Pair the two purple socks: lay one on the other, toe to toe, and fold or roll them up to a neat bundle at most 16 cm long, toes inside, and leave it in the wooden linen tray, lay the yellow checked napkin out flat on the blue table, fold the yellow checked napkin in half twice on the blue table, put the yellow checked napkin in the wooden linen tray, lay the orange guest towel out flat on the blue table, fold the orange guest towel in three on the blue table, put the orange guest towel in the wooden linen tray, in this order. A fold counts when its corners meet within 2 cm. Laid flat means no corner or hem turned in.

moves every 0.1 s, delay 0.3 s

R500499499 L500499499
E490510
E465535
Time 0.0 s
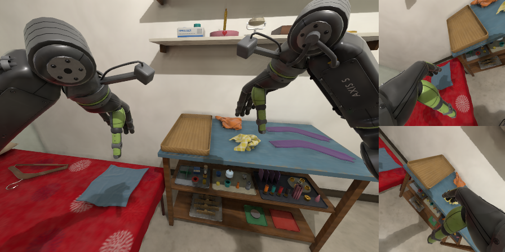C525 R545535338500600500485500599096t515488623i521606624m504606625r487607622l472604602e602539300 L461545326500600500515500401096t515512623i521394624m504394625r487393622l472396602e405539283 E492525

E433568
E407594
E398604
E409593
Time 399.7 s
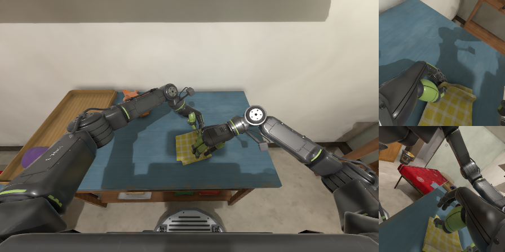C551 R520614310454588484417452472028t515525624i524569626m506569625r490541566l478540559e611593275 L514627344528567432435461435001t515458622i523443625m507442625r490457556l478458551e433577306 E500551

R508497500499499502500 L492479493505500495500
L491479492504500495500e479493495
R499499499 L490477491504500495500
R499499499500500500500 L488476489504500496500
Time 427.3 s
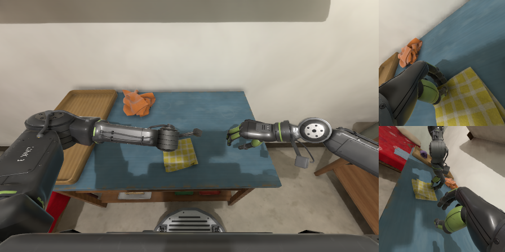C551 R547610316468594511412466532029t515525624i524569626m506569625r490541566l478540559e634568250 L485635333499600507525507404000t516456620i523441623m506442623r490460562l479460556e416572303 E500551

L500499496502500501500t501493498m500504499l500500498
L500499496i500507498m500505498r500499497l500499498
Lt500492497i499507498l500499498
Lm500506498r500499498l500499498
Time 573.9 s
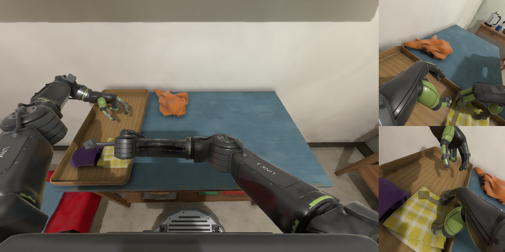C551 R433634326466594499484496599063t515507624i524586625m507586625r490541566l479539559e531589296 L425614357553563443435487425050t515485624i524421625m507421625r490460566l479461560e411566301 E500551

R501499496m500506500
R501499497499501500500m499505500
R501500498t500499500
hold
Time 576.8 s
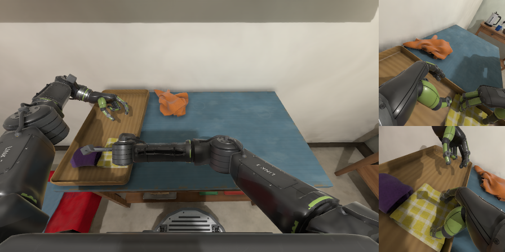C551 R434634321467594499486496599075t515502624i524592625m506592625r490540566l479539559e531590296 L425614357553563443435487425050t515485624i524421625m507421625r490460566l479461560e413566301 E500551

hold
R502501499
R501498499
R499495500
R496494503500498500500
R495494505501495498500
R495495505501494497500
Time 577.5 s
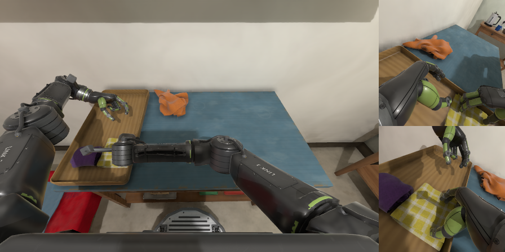C551 R434634321467594499486496599075t515502624i524592625m506592625r490540566l479539559e531590296 L425614357553563443435487425050t515485624i524421625m507421625r490460566l479461560e412566301 E500551

R495496505501495498500r500500501
R498499503501497499500
R500502500
R501503499
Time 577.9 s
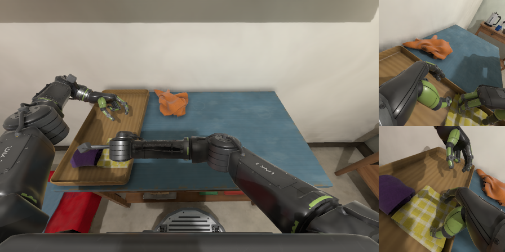C551 R432632324470595497479496598075t515502624i524592625m506592625r490540566l479539559e529587296 L425614357553563443435487425050t515485624i524421625m507421625r490460566l479461560e412566301 E500551

R501503499500500500500
R501503498
R501502498
hold
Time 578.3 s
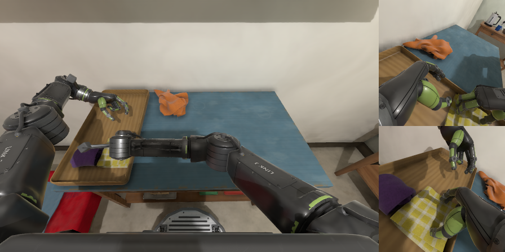C551 R431633324471596497477496597075t515502624i524592625m506592625r490540566l479539559e528587296 L425614357553563443435487425050t515485624i524421625m507421625r490460566l479461560e412566301 E500551

hold
R501499499
R501499498
R501500496
R501500496
R501499496
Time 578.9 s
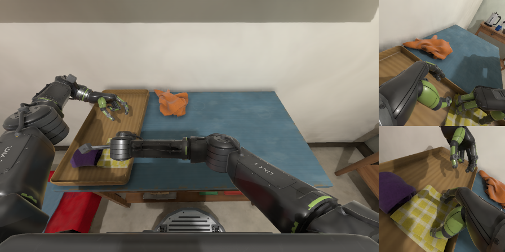C551 R431634324471596497477496597075t515502624i524592625m506592625r490540566l479539559e528588296 L425614357553563443435487425050t515485624i524421625m507421625r490460566l479461560e412566301 E500551

R501499496
hold
hold
hold
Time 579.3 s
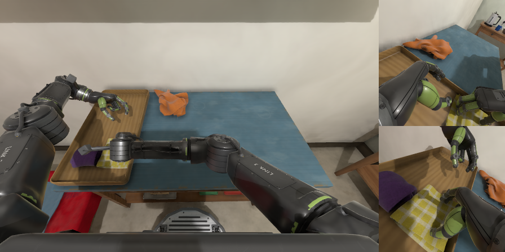C551 R431635323471596497477496597075t515502624i524592625m506592625r490540566l479539559e528588295 L425614357553563443435487425050t515485624i524421625m507421625r490460566l479461560e412566301 E500551

R501498499m501499501
R501495499
R500491499
R500486500e498492504
R501483499m499500499
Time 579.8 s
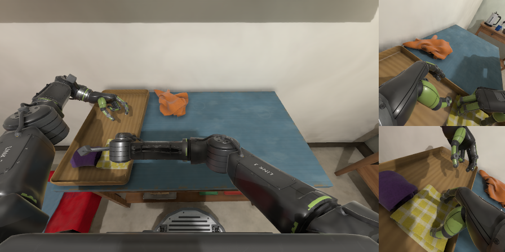C551 R431634322471596497477496597075t515502624i524592625m507592626r490540566l479539559e529588295 L425614357553563443435487425050t515485624i524421625m507421625r490460566l479461560e412566301 E500551

R505480499
R510477501 L502498497
R515476502e512487512
R520476503501499500500e517480517
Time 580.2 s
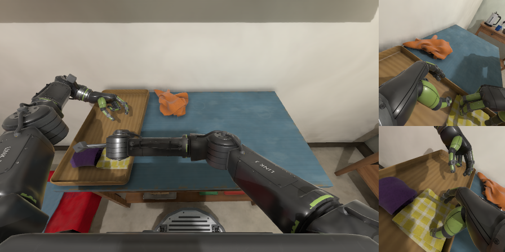C551 R432627323471596497477496597075t515502624i524592625m506591625r490540566l479539559e529585298 L425614357553563443435487425050t515485624i524421625m507421625r490460566l479461560e412566301 E500551

R524479504502496499500
R529483506503492497500t500502500i500499500m500499500e528486515
R535484510504490497500t500501500
R541485512504490497500t500501500
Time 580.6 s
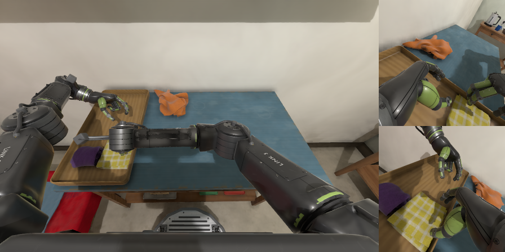C551 R441617325472596498473494596075t515502624i524592625m506591625r490540566l479539559e537579304 L425614357553563443435487425050t515485624i524421625m507421625r490460566l479461560e412566301 E500551

R546486514504490497500e547488510
R548486515505490497500t500502500i500499500m500499500
R549487516505490497500t500501500
R548488516504490497500t500501500
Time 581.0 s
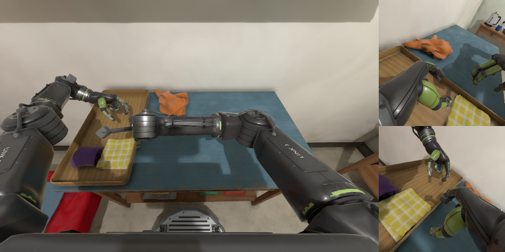C551 R459611331476597501459489591073t515503624i524591625m506591625r490540566l479539559e555574309 L425614357553563443435487425050t515485624i524421625m507421625r490460566l479461560e412566301 E500551

R544489515504490497500e545485497
R540489513504490497500t500502500i500499500m500499500
R533490510504490497500t500501500
R526492508504491498500
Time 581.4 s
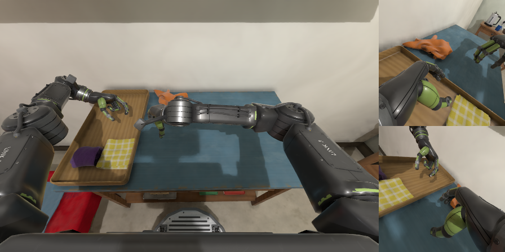C551 R476607337480598504447485584071t515504624i524590625m506590625r490540566l479539559e576569309 L425614356553563443435487425050t515485624i524421625m507421625r490460566l479461560e411566301 E500551

R515495505503494499500
R506498502501498499500
hold
hold
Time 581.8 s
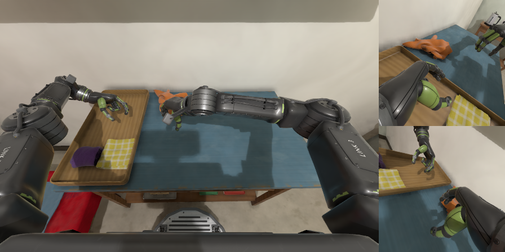C551 R487604341482598508437482575069t515505624i524589625m506589625r490540566l479539559e588565307 L424614356553563443435487425050t515485624i524421625m507421625r490460566l479461560e411566301 E500551

hold
hold
R489502496500497500500t500498500i500502500m500502500
R475505494501493501500t500496500i500503500m500504500
R465507493501491501500e472503508
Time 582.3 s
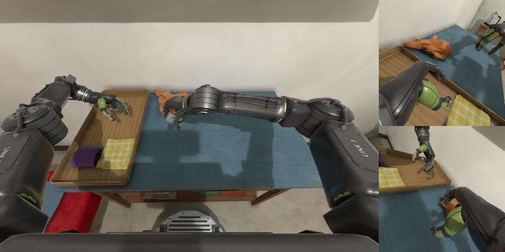C551 R487604341483598507436483575069t515505624i524589625m506589625r490540566l479539559e588564307 L424614356553563443435487425050t515485624i524421625m507421625r490460566l479461560e411566301 E500551

R460507493501491501500t500496500i500503500m500503500 Le498501499
R455507491502492501500m500502500
R453508489501492501500t500497500i500503500m500503500
R452508490501492501500e457504503
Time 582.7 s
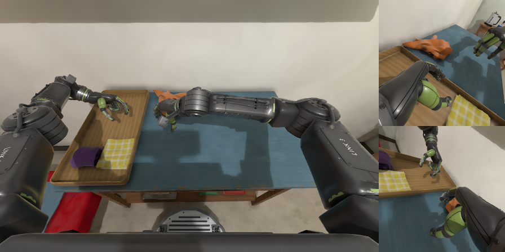C551 R473607339481598506428482567077t515501624i524593625m506593625r490540566l479539559e577566310 L424614356553563443435487425050t515485624i524421625m507421625r490460566l479461560e411566300 E500551

R453510491501492501500t500497500i500503500m500503500
R455511492502492501500
R458511493502491502500t500497500i500503500m500503500
R463510494501491502500
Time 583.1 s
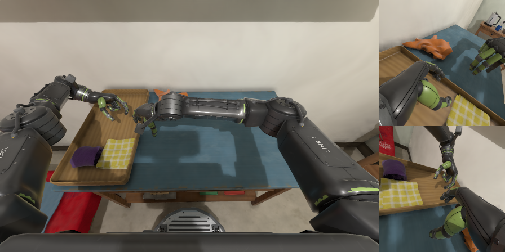C551 R455611335480598505421481559082t515498624i524595625m506596625r490540566l479539559e558568311 L425614357553563443435487425050t515485624i524421625m507421625r490460566l479461560e411566300 E500551

R470510496501493501500
R475511498501496501500i500501500e473502493
R479511498
R481511498
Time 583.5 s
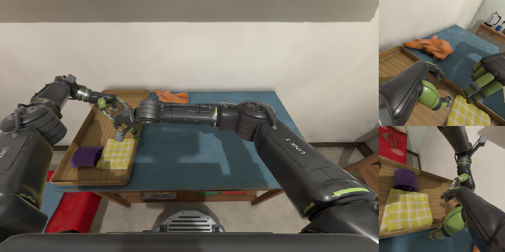C551 R436617333478597504414479547089t515494624i524599625m506599625r490540566l479539559e543570309 L425614357553563443435487425050t515485624i524421625m507421625r490460566l479461560e411566300 E500551

R483512499
R488511499
R493511499
R496510499
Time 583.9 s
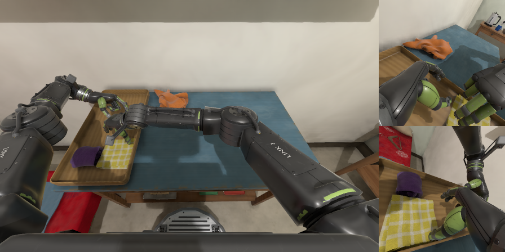C551 R427622332477597503414478546090t515494624i524600625m506599625r490540566l479539559e533572305 L425614357553563443435487425050t515485624i524421625m507421625r490460566l479461560e411566300 E500551

R499510498
R500510498e496512494
R500509499
R500508498
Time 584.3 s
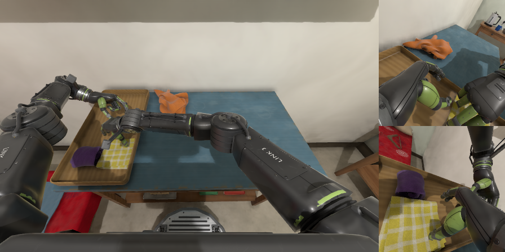C551 R424627332477597504414478546090t515494624i524600625m506599625r490540566l479539559e530575303 L425614357553563443435487425050t515485624i524421625m507421625r490460566l479461560e411566301 E500551

R501505498
R502503497
R502500496
R502499495
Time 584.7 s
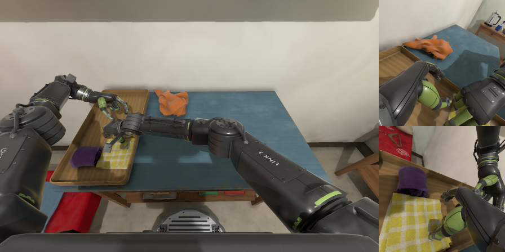C551 R424631332477597504414478546090t515494624i524600625m506599625r490540566l479539559e529578301 L425614357553563443435487425050t515485624i524421625m507421625r490460566l479461560e411566300 E500551

R501499495
R501499494
R501498494
R502498495
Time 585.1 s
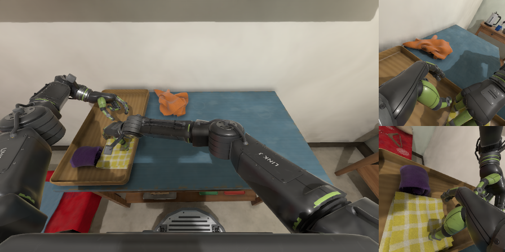C551 R424632331477597504414478546090t515494624i524600625m506599625r490540566l479539559e530579301 L425614357553563443435487425050t515485624i524421625m507421625r490460566l479461560e411566300 E500551

R502498495
hold
hold
hold
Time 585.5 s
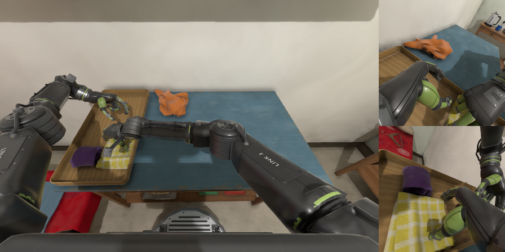C551 R424631329477597504414478546090t515494624i524600625m506599625r490540566l479539559e531579301 L425614357553563443435487425050t515485624i524421625m507421625r490460566l479461560e411566300 E500551

hold
R501499497
R501499495
R501499493
R501499493
R501499493
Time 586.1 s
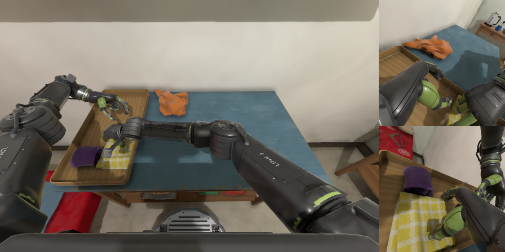C551 R424632328477597504414478546090t515494624i524600625m506599625r490540566l479539559e531580301 L425614357553563443435487425050t515485624i524421625m507421625r490460566l479461560e411566300 E500551

R501499493
R501498493
R502498494
R501499494
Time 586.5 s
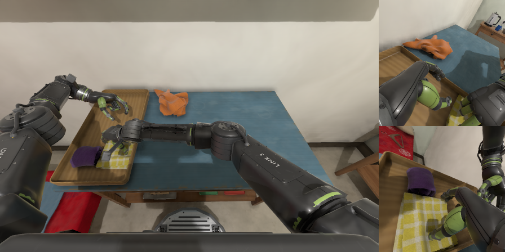C551 R424632326477597504414478546090t515494624i524600625m506599625r490540566l479539559e532580301 L425614357553563443435487425050t515485624i524421625m507421625r490460566l479461560e411566300 E500551

R501499494
hold
hold
R501499499
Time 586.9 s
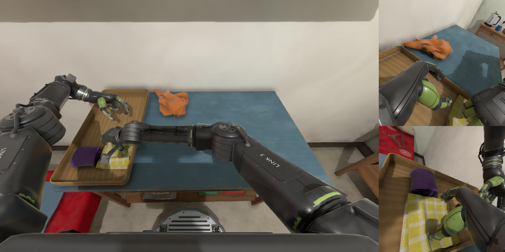C551 R424632323477597504414478546090t515494624i524600625m506599625r490540566l479539559e532581301 L425614357553563443435487425050t515485624i524421625m507421625r490460566l479461560e411566300 E500551

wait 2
R501498496
R501498494
R501498493
R501498493
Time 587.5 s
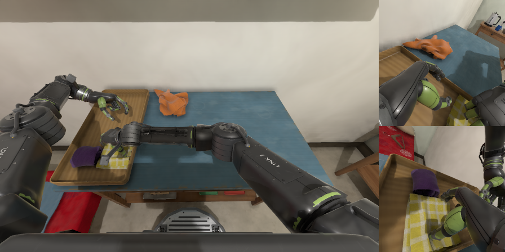C551 R424631322477597504414478546090t515494624i524600625m506599625r490540566l479539559e532581301 L425614357553563443435487425050t515485624i524421625m507421625r490460566l479461560e411566300 E500551

R501498494
R501499493
R501499493
R501499493
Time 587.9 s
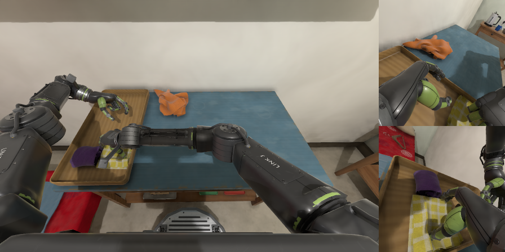C551 R424631320477597504414478546090t515494624i524600625m506599625r490540566l479539559e533582301 L425614357553563443435487425050t515485624i524421625m507421625r490460566l479461560e411566300 E500551

R500499494
R500499494
hold
R501498498
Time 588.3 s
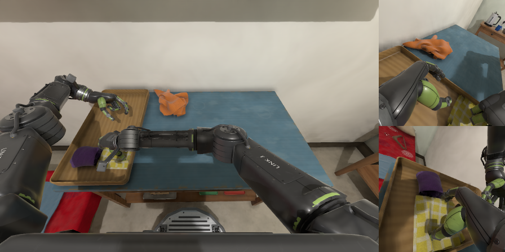C551 R424631318477597504414478546090t515494624i524600625m506599625r490540566l479539559e533583300 L425614357553563443435487425050t515485624i524421625m507421625r490460566l479461560e411566300 E500551

hold
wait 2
R502496500
R502493502
R502492503
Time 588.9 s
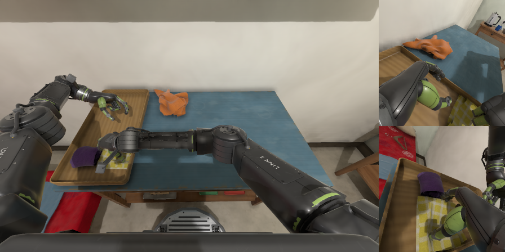C551 R424631317477597504414478546090t515494624i524600625m506599625r490540566l479539559e533583300 L425614357553563443435487425050t515485624i524421625m507421625r490460566l479461560e411566300 E500551

R502492504
R502494507
R503496511
R503497514
